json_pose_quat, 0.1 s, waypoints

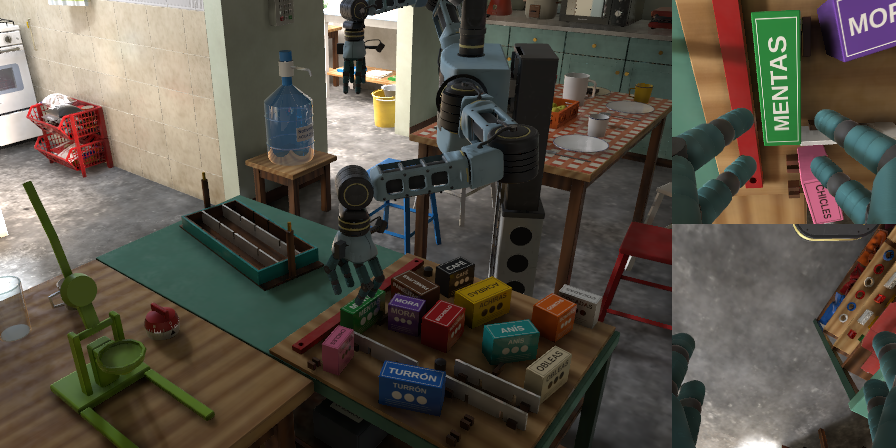R 385 -260 305, 0 0 -100, 0 100 0, 112, tips 19 -66 131, 19 66 131, -19 66 131, -19 -66 131. L 269 599 112, 0 0 -100, -83 56 0, 39, tips 18 27 131, 19 -28 131, -19 -27 131, -19 27 131. Base. Camera 122 1623 779, 16 -88 -45, -99 -16 -2
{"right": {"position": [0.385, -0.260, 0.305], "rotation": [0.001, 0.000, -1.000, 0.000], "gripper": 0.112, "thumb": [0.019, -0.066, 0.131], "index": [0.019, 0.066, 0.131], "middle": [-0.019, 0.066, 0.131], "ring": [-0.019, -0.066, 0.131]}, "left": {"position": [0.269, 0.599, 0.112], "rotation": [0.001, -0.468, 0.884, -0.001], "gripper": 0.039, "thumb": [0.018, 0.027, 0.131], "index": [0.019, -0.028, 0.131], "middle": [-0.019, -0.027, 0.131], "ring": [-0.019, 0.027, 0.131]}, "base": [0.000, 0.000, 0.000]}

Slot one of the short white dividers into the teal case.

{"right": {"rotation": [0.000, 0.000, -1.000, -0.001]}, "left": {"position": [0.267, 0.602, 0.111], "rotation": [0.001, -0.393, 0.919, -0.001], "gripper": 0.028, "thumb": [0.018, 0.025, 0.131], "index": [0.019, -0.026, 0.131], "middle": [-0.019, -0.025, 0.131], "ring": [-0.019, 0.025, 0.131]}, "base": [0.000, 0.000, -0.001]}
